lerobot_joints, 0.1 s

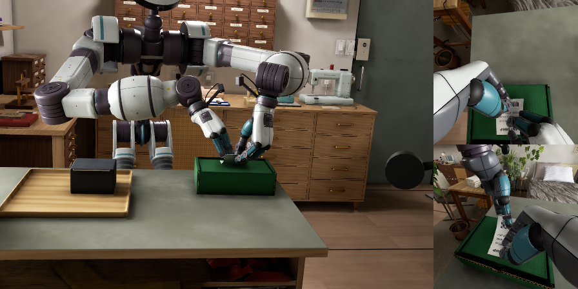R joints 95 24 -75 104 34 -71 99, 766 154 951, 8 50 -86, 99 -16 0, 0, tips 22 45 153, 24 72 156, 9 54 93. L joints 113 37 -85 74 92 -81 55, 837 160 972, -50 -34 -79, -80 -15 58, 0, tips 22 -51 153, 26 -66 155, 9 -56 79. Torso joints 434. Base. Camera 2190 -319 1361, -93 28 -24, 27 96 6
{"right_j1.pos": 94.6, "right_j2.pos": 23.6, "right_j3.pos": -75.2, "right_j4.pos": 104.2, "right_j5.pos": 33.8, "right_j6.pos": -70.9, "right_j7.pos": 98.9, "right_grip.pos": 0, "right_thumb_x.pos": 21.6, "right_thumb_y.pos": 45.4, "right_thumb_z.pos": 152.9, "right_index_x.pos": 24.3, "right_index_y.pos": 71.8, "right_index_z.pos": 155.5, "right_middle_x.pos": 8.7, "right_middle_y.pos": 54.1, "right_middle_z.pos": 92.8, "left_j1.pos": 112.9, "left_j2.pos": 37.3, "left_j3.pos": -85.2, "left_j4.pos": 74.2, "left_j5.pos": 91.7, "left_j6.pos": -80.8, "left_j7.pos": 55.3, "left_grip.pos": 0, "left_thumb_x.pos": 22.0, "left_thumb_y.pos": -50.9, "left_thumb_z.pos": 152.5, "left_index_x.pos": 25.8, "left_index_y.pos": -65.5, "left_index_z.pos": 154.7, "left_middle_x.pos": 8.6, "left_middle_y.pos": -56.3, "left_middle_z.pos": 78.7, "t1.pos": 434.4, "forward.pos": 0.0, "left.pos": 0.0, "turn_left.pos": 0.0}

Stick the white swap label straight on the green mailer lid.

{"right_j1.pos": 94.1, "right_j2.pos": 23.4, "right_j3.pos": -75.4, "right_j4.pos": 103.7, "right_j5.pos": 33.2, "right_j6.pos": -70.4, "right_j7.pos": 98.8, "right_grip.pos": 0, "right_thumb_x.pos": 21.4, "right_thumb_y.pos": 45.0, "right_thumb_z.pos": 153.1, "right_index_x.pos": 24.2, "right_index_y.pos": 72.0, "right_index_z.pos": 155.6, "right_middle_x.pos": 8.7, "right_middle_y.pos": 54.2, "right_middle_z.pos": 92.3, "left_j1.pos": 112.8, "left_j2.pos": 37.2, "left_j3.pos": -85.2, "left_j4.pos": 73.8, "left_j5.pos": 91.8, "left_j6.pos": -80.8, "left_j7.pos": 55.0, "left_grip.pos": 0, "left_thumb_x.pos": 27.4, "left_thumb_y.pos": -64.3, "left_thumb_z.pos": 147.7, "left_index_x.pos": 27.7, "left_index_y.pos": -51.4, "left_index_z.pos": 148.6, "left_middle_x.pos": 8.6, "left_middle_y.pos": -56.3, "left_middle_z.pos": 78.8, "t1.pos": 434.2, "forward.pos": 0.0, "left.pos": 0.0, "turn_left.pos": 0.0}
